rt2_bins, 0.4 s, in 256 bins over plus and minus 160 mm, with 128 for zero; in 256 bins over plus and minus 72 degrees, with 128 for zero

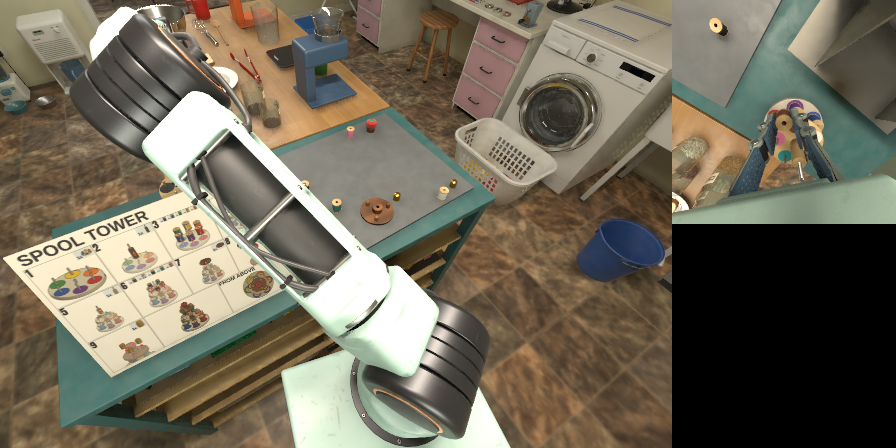R 601 235 174, -1 0 -100, -90 44 1, 25. Base. Head -18 54. Camera -11 113 696, 56 -18 -81, -30 -95 0

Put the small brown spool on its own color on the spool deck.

0 134 163 122 128 128 128 223 128 128 128 128 128
